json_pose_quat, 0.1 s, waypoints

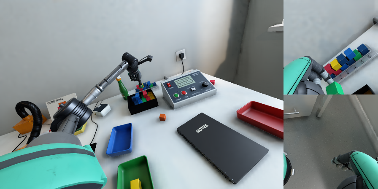R 168 -340 517, -33 0 -94, 94 0 -33, 96, tips 15 -12 123, 21 106 124, 4 106 125, -13 107 122, -28 104 102. L 603 571 854, 4 6 -100, -58 -81 -8, 11, tips 15 -29 124, 16 -65 125, 6 -44 63, -10 -42 57, -22 -42 51. Base. Head 48 15. Camera 233 69 1116, 50 72 -48, 69 -67 -28
{"right": {"position": [0.168, -0.340, 0.517], "rotation": [0.121, -0.696, -0.698, 0.118], "gripper": 0.096, "thumb": [0.015, -0.012, 0.123], "index": [0.021, 0.106, 0.124], "middle": [0.004, 0.106, 0.125], "ring": [-0.013, 0.107, 0.122], "little": [-0.028, 0.104, 0.102]}, "left": {"position": [0.603, 0.571, 0.854], "rotation": [0.037, -0.952, 0.305, -0.011], "gripper": 0.011, "thumb": [0.015, -0.029, 0.124], "index": [0.016, -0.065, 0.125], "middle": [0.006, -0.044, 0.063], "ring": [-0.010, -0.042, 0.057], "little": [-0.022, -0.042, 0.051]}, "base": [0.000, 0.000, 0.000], "head": [0.836, 0.261]}

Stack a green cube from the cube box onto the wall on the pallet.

{"right": {"rotation": [0.117, -0.697, -0.699, 0.115]}, "left": {"position": [0.652, 0.598, 0.862], "rotation": [0.043, -0.949, 0.312, -0.013], "gripper": 0.000, "thumb": [0.016, -0.041, 0.121], "index": [0.017, -0.055, 0.122], "middle": [0.006, -0.044, 0.062], "ring": [-0.010, -0.042, 0.056], "little": [-0.021, -0.041, 0.052]}, "head": [0.835, 0.264]}
